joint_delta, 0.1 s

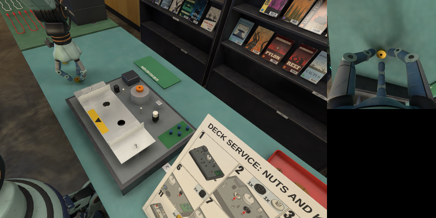R joints -49 23 106 -12 45 67, 296 357 830, 0 0 -100, 98 -17 0, 34, tips 0 -25 147, 21 13 147, -21 13 147. Torso joints 155. Base. Camera 138 -286 1295, 49 45 -75, 72 -69 6

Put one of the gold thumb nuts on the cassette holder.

R501505502499493501501t500500500i501500500m499500500 B500500500
